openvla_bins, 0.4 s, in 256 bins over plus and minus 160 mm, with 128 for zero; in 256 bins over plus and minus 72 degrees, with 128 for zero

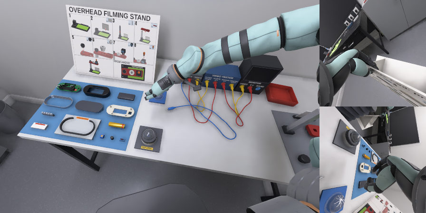R -27 -45 536, -38 19 91, -76 49 -42, 12, tips 14 22 91, 14 56 92, 6 37 62. L -584 659 187, -3 58 82, 97 -18 16, 0, tips -1 -44 99, 17 -36 100, 4 -51 107. Base. Head -14 46. Camera 1324, 4 -58 -82

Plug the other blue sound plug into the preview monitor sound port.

147 116 140 74 170 213 38 128 128 128 128 128 128 128 128 128 128 128 128 128 128 128 0 128 128 128 128 128 128 128 128 128 128 128 128 128 128
